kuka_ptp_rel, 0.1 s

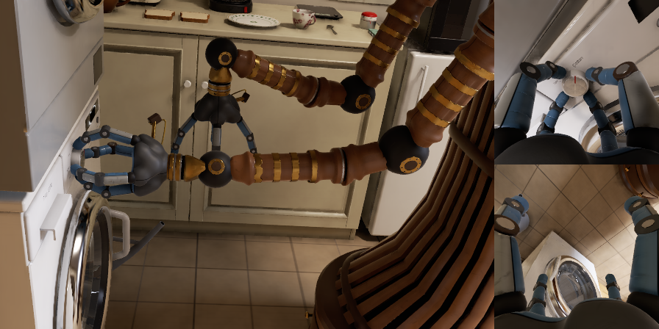R joints 2 14 -14 97 4 -111 -77, 623 -148 662, 0 0 -100, 0 100 0, 195, tips 0 -110 179, 109 0 179, 0 109 179, -109 0 179. L joints -48 18 53 75 -52 5 127, 910 155 773, 100 0 0, 0 -100 0, 50, tips 0 35 178, 38 0 179, 0 -34 178, -33 0 177. Torso joints 281. Camera 667 1180 1308, -9 -89 -45, -99 6 9

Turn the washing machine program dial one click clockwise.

L: GRIP(70.9)
L: SET_thumb({thumb_x 0.0, thumb_y 1.7, thumb_z 0.2})
L: SET_index({index_x 1.0, index_y 0.0, index_z -0.3})
L: SET_middle({middle_x 0.0, middle_y -1.1, middle_z 0.2})
L: SET_ring({ring_x -1.8, ring_y 0.0, ring_z -0.2})
